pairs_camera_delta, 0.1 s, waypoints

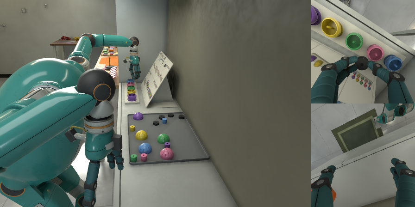R -119 185 528, -2 92 38, 23 -37 90, 126, tips 0 -75 146, 12 74 147, -12 74 147. L -148 -189 1592, -1 93 37, -57 -31 76, 22, tips 0 19 145, 12 -21 146, -12 -21 146. Base. Camera 543, 2 -92 -38

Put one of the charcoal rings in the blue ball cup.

R: position x=-1 y=+0 z=+0 rotation rx=-0.1 ry=-0.7 rz=-0.5 index index_x=+0 index_y=+0 index_z=+0 middle middle_x=+0 middle_y=+0 middle_z=+0 | L: position x=-14 y=-20 z=+46 rotation rx=+0.8 ry=-7.0 rz=-2.6 grip=-14 thumb thumb_x=+0 thumb_y=-9 thumb_z=-3 index index_x=+0 index_y=+7 index_z=-2 middle middle_x=+0 middle_y=+7 middle_z=-2 | base forward=+0 left=+0 turn_left=+0.0
